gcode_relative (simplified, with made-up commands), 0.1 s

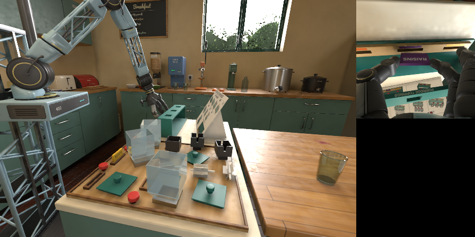R 601 366 82, 36 8 -93, 26 95 19, 63, tips 0 -45 176, 30 95 176, 0 41 177, -30 95 176. Base. Camera 651 -780 394, 7 96 -28, 100 -7 1

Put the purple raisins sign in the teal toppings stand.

G91 G1 X0.2 Y-2.9 Z-2.3 A0.0 B0.0 C0.0 S48.6
